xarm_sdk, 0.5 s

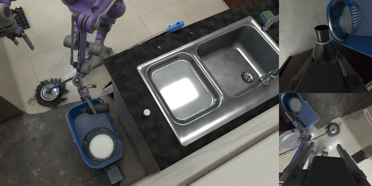R 550 -82 808, 0 0 -100, 0 -100 0, 80. L 667 310 402, 59 74 -32, -36 -11 -93, 64. Camera 1026 652 1751, -40 -7 -92, -30 95 6
right.set_servo_cartesian([549.7, -81.9, 808.4, -180.0, 0.0, 0.0])
right.set_gripper_position(850)
left.set_servo_cartesian([667.1, 310.3, 401.8, -108.9, 11.7, -42.6])
left.set_gripper_position(684)

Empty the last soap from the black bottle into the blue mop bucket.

right.set_servo_cartesian([549.8, -82.0, 808.3, -180.0, 0.0, 0.0])
left.set_servo_cartesian([679.0, 307.0, 403.7, -104.5, 32.5, -46.5])
left.set_gripper_position(580)
